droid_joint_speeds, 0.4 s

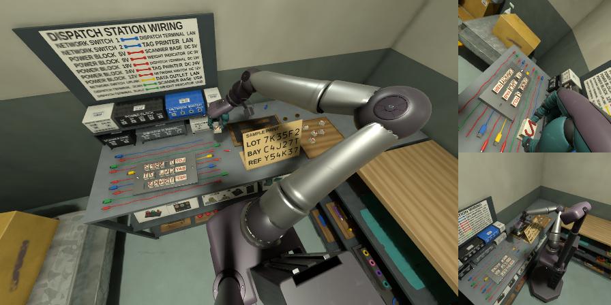R joints 74 41 86 105 -2 56 -79, 461 31 295, 11 6 -99, 13 99 7, 13, tips 15 26 124, 15 63 125, 7 45 63, -10 43 56, -22 42 51. Torso joints 758. Base. Camera 9 129 772, 54 -18 -82, -32 -95 0

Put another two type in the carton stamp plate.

[-1.16, 0.47, -0.26, -0.49, -0.30, 0.42, -0.40, 1.00, 0.000, 0.000, 0.000, 0.000, 0.000, 0.000, 0.000, 0.000, 0.000, 0.000, 0.000, 0.000, 0.000, 0.000, 0.000, 0.000, 0.000, 0.000, 0.000]
